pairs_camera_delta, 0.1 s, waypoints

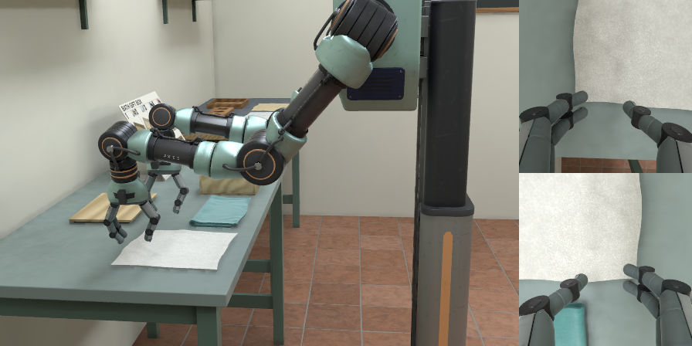R -249 89 1689, 0 100 4, -99 -1 14, 45, tips 0 -32 146, 12 31 147, -12 30 147. L -286 142 1482, 6 90 44, 99 1 -14, 45, tips 0 31 145, 12 -30 147, -12 -31 147. Base. Camera 563, -2 -97 -24

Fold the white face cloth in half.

R: position x=-13 y=+8 z=-3 rotation rx=+0.7 ry=+0.0 rz=+0.1 grip=-1 thumb thumb_x=+0 thumb_y=-1 thumb_z=+0 index index_x=+0 index_y=+1 index_z=+0 middle middle_x=+0 middle_y=+0 middle_z=+0 | L: position x=-18 y=+7 z=+5 rotation rx=-0.6 ry=-0.1 rz=+0.3 grip=+1 thumb thumb_x=+0 thumb_y=+1 thumb_z=+0 | base forward=+0 left=+1 turn_left=+0.0
